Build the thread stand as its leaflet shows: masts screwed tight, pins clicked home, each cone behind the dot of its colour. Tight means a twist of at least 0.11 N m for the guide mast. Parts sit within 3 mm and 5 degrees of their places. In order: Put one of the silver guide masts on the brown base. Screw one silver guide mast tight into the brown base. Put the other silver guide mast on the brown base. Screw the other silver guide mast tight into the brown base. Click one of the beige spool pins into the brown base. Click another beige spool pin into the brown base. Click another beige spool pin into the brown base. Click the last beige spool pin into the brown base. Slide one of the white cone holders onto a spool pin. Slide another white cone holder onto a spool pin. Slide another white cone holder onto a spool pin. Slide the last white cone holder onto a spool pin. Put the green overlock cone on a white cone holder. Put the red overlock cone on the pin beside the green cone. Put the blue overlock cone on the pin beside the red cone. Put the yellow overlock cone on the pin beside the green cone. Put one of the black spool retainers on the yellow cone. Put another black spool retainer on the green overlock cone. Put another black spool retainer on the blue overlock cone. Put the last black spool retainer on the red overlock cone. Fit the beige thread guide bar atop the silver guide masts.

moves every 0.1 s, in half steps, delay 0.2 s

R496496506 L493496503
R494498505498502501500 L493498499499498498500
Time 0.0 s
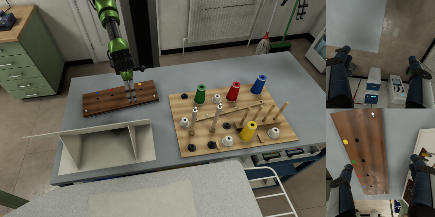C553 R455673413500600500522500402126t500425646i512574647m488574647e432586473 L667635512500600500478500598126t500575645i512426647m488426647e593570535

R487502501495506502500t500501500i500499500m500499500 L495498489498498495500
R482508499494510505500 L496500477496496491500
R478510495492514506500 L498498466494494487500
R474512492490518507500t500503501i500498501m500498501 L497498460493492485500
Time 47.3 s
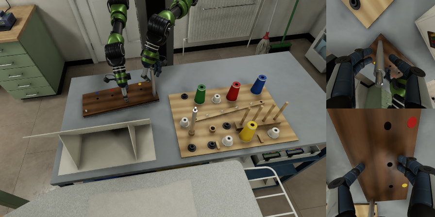C553 R443695424500600500478500598073t500455645i512545646m488546646e437619525 L482663421500600501438500421036t500527646i512474647m488474646e528610514

Lt500495500i500506500m500506500
Lt500495500i500506500m500506500
Lt500495500i500506500m500505500
Lt500495500i500506500m500506500
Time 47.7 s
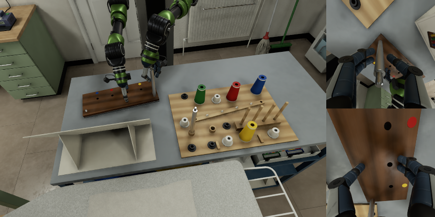C553 R443695424500600500478500598073t500455645i512545646m488546646e437619525 L482663421500600501438500421022t500520646i512482647m488481647e528610514

Lt500495500i500506500m500506500
Lt500495500i500506500m500506500
Lt500499500i500506500m500506500
L501500502500506500500t500498499i500502499m500502499
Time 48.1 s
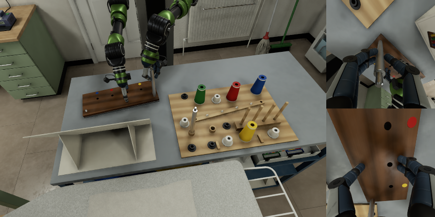C553 R443695424500600500478500598073t500455645i512545646m488546646e437619525 L482663421500600501438500421011t500515646i512488647m488486647e528610514

L501500502500534500500t500490495i500507496m500508496
L499502503500566500500t500481491i500513493m500514493
L499500503500592500500t500476488i500517492m500518492
L499498503501602502500
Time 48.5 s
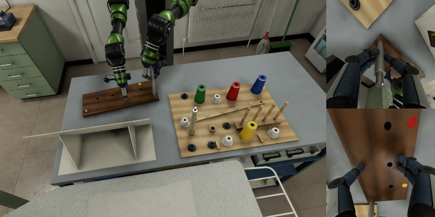C553 R443695424500600500478500598073t500455645i512545646m488546646e437619525 L482663421500600501431501428008t500514645i512490646m488488647e529610512

L500498504501606502500t500478489i500515493
L500498504501606502500
L501498506501606502500
L501498506501606502500
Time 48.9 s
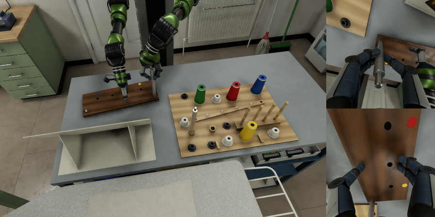C553 R443695424500600500478500598073t500455645i512545646m488546646e437619525 L481663421501600500401501484006t500513644i512491646m488489646e528606505

L502498505501606502500
L502498505501606502500
L505498506501606502500
L505498506503606501500
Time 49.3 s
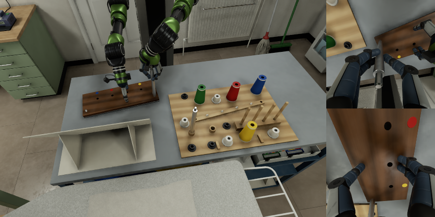C553 R443695424500600500478500598073t500455645i512545646m488546646e437619525 L481663422501600500407501536006t500513644i512491646m488489646e526599496

L505498506502606499500
L505498506502600499500
L505498506502572499500
hold
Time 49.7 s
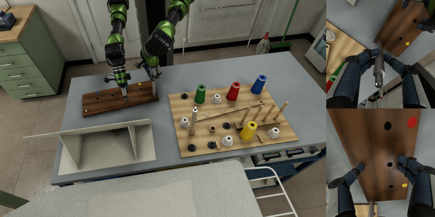C553 R443695424500600500478500598073t500455645i512545646m488546646e437619525 L481663422500600500445500583005t500513644i512491646m488489646e521590486

hold
hold
R501510506
hold
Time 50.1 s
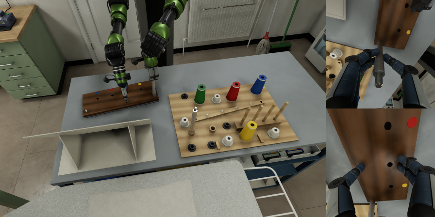C553 R443695424500600500478500598073t500455645i512545646m488546646e437619525 L481663422500600500466500594005t500512644i512491646m488489646e519587484

Lt500490496i500508497m500509497
Lt500501500i500501500m500501500
Lt500502500i500499500m500499500
Lt500503500i500498500m500498500
Lt500503499i500497499m500497499
Lt500508500i500490499m500492499
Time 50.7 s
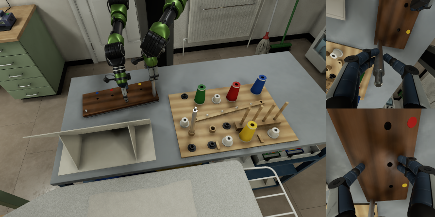C553 R443695424500600500478500598073t500455645i512545646m488546646e437619525 L481663423500600501466499594011t500515645i512488647m488486647e519587484

Lt500511500i500484499m500486499
Lt500509501i500484500
Li500492500m500494500
L500498500498500501500t500503501i500499501
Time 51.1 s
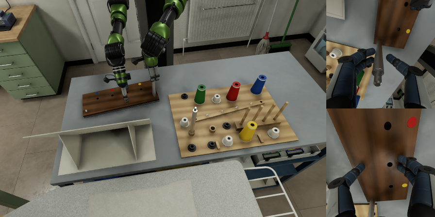C553 R443695424500600500478500598073t500455645i512545646m488546646e437619525 L482663423500600501466499594035t500525645i512473646m488473646e519587484

L500498500498480501500
L500500500498442501500m500501500
L500500500499406498500
L500500500500384500500i500501500
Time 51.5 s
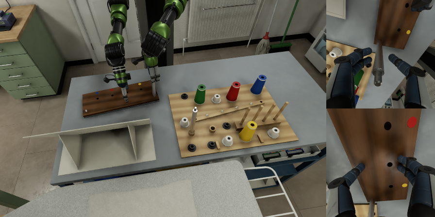C553 R443695424500600500478500598073t500455645i512545646m488546646e437619525 L482663422500600500457500590037t500527646i512473647m488473646e520589485

L500498500500378500500
L500498500501376502500
L498498501499376503500
L500498500498376501500
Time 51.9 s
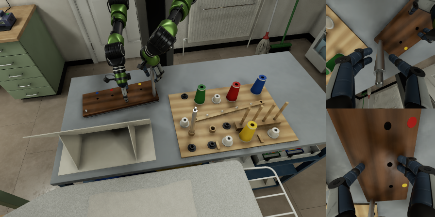C553 R443695424500600500478500598073t500455645i512545646m488546646e437619525 L482663422501600500410501543036t500527646i512474647m488474646e526599495

L500500500498376501500
L500498500500376500500
L500500500498376501500
L502498499498378501500
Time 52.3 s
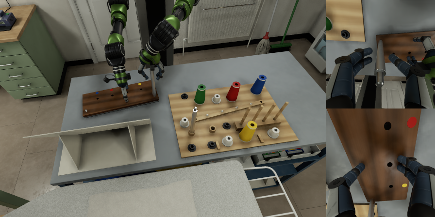C553 R443695424500600500478500598073t500455645i512545646m488545646e437619525 L482663422501600501406501465036t500527646i512474647m488474646e529607507

L500498500498398501500
L500498500498436501500
hold
hold
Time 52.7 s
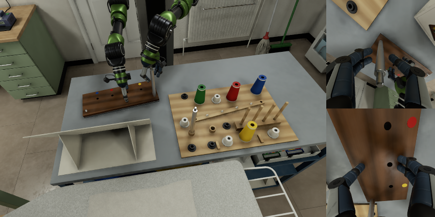C553 R443695424500600500478500598073t500455645i512545646m488545646e437619525 L482663422500600501435501424036t500527646i512474647m488474646e528610513

Lt500495500i500505500m500504501
hold
Lt500495500i500505500m500504500
Lt500495500i500505500m500506500
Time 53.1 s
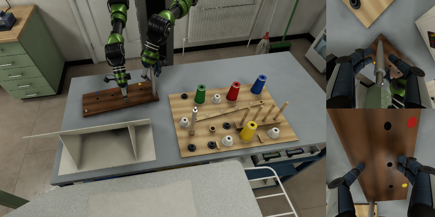C553 R443695424500600500478500598073t500455645i512545646m488545646e437619525 L482663422500600501438500421029t500523646i512478647m488477647e528610514

Lt500495500i500505500m500506500
Lt500495500i500505500m500505500
Lt500495500i500505500m500506500
Lt500495500i500505500m500506500
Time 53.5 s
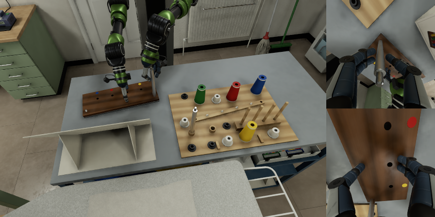C553 R443695424500600500478500598073t500455645i512545646m488545646e437619525 L482663422500600501438500421019t500518646i512482647m488482647e528610514

Lt500495500i500505500m500506500
Lt500500499i500505500m500506500
Li500505500m500503500
Lt500495498i500503499m500504498
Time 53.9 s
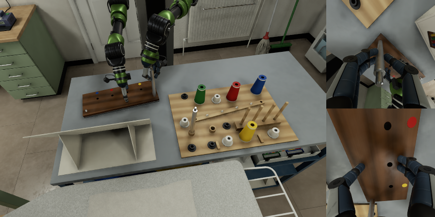C553 R443695424500600500478500598073t500455645i512545646m488545646e437619525 L482663422500600501438500421011t500516645i512488647m488488647e528610514

Lt500485495i500508496m500509496
Lt500477490i500514493m500515493
L501498502500518500500t500476488i500517492m500517492
L502498504500550500500
L502498504500580500500m500518492
L500498504500598500500
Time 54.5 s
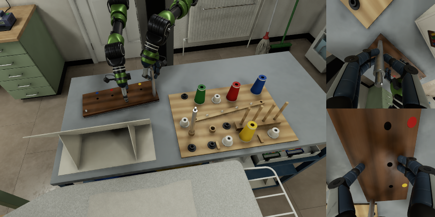C553 R443695424500600500478500598073t500455645i512545646m488546646e437619525 L482663421500600501427501431006t500513645i512490646m488489646e529610513

L500498504501606502500t500478489m500517492
L500498504501608502500
L502498505501608502500
L502498505501608502500
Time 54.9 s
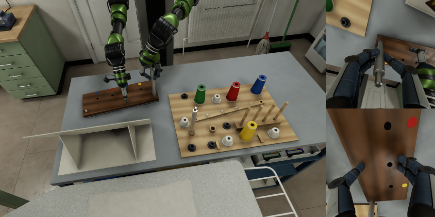C553 R443695424500600500478500598073t500455645i512545646m488546646e437619525 L481663422501600501403501476006t500513645i512490646m488490646e528607507

L502498505501606502500
L502498505501606502500
L502498505501606502500
L502498505503608501500
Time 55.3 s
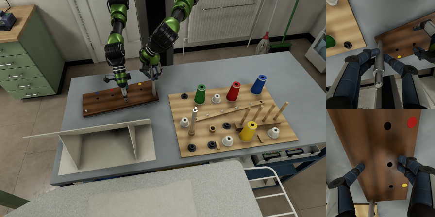C553 R443695424500600500478500598073t500455645i512545646m488545646e437619525 L481663422501600499410501543006t500513645i512490646m488490646e526601497

L502498505503608501500
L504498505502606499500
L504498505502588499500t500489495i500508496m500509496
L504496505502556499500t500501500i500501500m500501500
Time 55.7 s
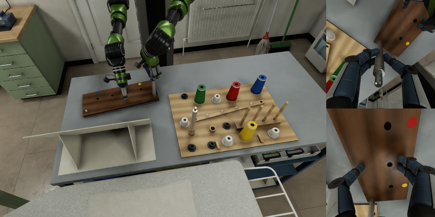C553 R443695424500600500478500598073t500455645i512545646m488545646e437619525 L481663422500600500451500587005t500512645i512490646m488490646e521591487

Lt500502500i500499500m500499500
Lt500503500i500498500m500498500
Lt500503500i500497500m500496500
Lt500508500i500492499m500491499
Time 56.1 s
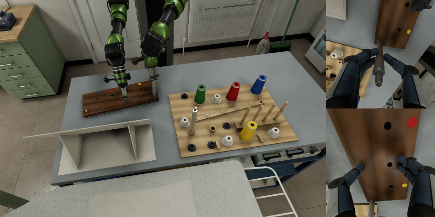C553 R443695424500600500478500598073t500455645i512545646m488546646e437619525 L482663422500600500467500594011t500515645i512486647m488487647e519587484

Lt500511500i500486499m500485499
L501500502i500485499m500489500
Li500492500
Li500499500
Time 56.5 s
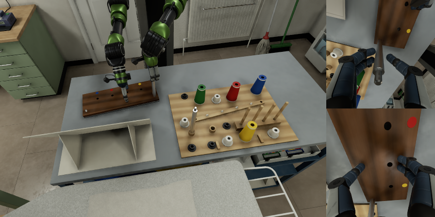C553 R443695424500600500478500598073t500455645i512545646m488545646e437619525 L482663423501600500466500594035t500526645i512473646m488475646e519587484

L501500502498478501500
L500500500498440501500
L500500500500404500500
L500500500500384500500
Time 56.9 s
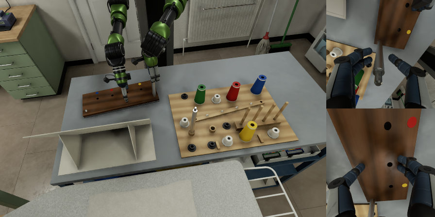C553 R443695424500600500478500598073t500455645i512545646m488546646e437619525 L482663422500600500456500590036t500527645i512474646m488474647e520589486

L501498502501378502500
L501498502501378502500
L498498501499378503500
L498498501498376501500
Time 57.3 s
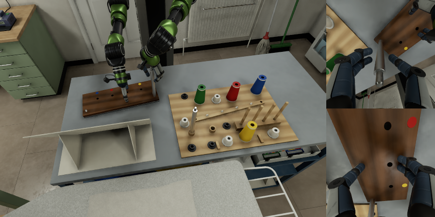C553 R443695424500600500478500598073t500455645i512545646m488545646e437619525 L482663422501600501406500535036t500527645i512474646m488474647e526599496

L500500500498376501500
L502498499500376500500
L502500499500378500500
L502500499498378501500
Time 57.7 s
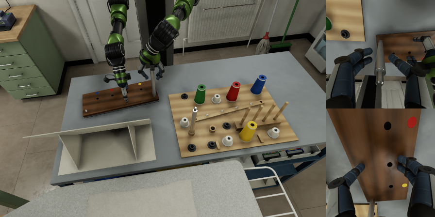C553 R443695424500600500478500598073t500455645i512545646m488545646e437619525 L482663422501600501404501474036t500527645i512474646m488474647e529607507

L499500498498398501500
L500498500498436501500
L500498500498470501500
L501500502
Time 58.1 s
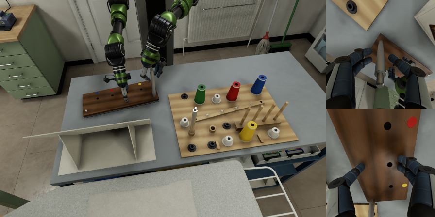C553 R443695424500600500478500598073t500455645i512545646m488545646e437619525 L482663421500600501435500424036t500527645i512474646m488474647e529610513

Lt500496501i500504501m500505500
hold
Lt500496500i500504500m500505500
Lt500494500i500505500m500505500
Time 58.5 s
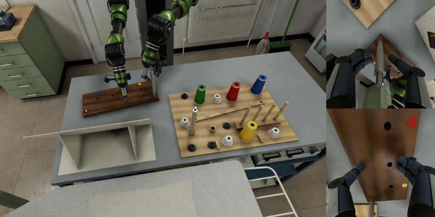C553 R443695424500600500478500598073t500455645i512545646m488545646e437619525 L482663421499600501439500421030t500524646i512476647m488477647e529610514

Lt500494500i500505500m500505500
Lt500495500i500505500m500505500
Lt500495500i500505500m500505500
Lt500495500i500505500m500505500
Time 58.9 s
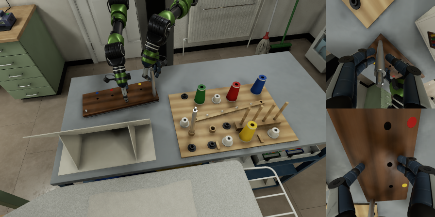C553 R443695424500600500478500598073t500455645i512545646m488545646e437619525 L482663421499600500438500421019t500518646i512481647m488482647e529610514

Lt500495500i500505500m500505500
Lt500500499i500505500m500505500
Li500505500m500501500
Li500505500
